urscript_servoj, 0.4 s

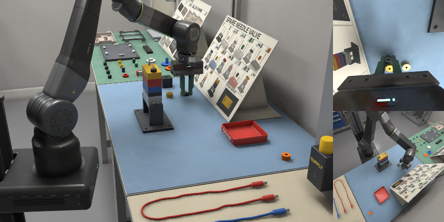R joints -39 35 82 0 63 -62, 492 272 30, 0 0 -100, -98 -20 0, 18. Torso joints 380. Base. Camera 363 -1150 598, 3 91 -41, 100 -4 -1
servoj([-0.6885, 0.6132, 1.4241, 0.0034, 1.1054, -1.0880])
rq_move(213)
set_torso([0.380])
set_base([0.000, 0.000, 0.0000])

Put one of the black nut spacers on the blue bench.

servoj([-0.6883, 0.6259, 1.4325, 0.0033, 1.0828, -1.0882])
rq_move(219)
set_base([0.000, 0.000, 0.0001])
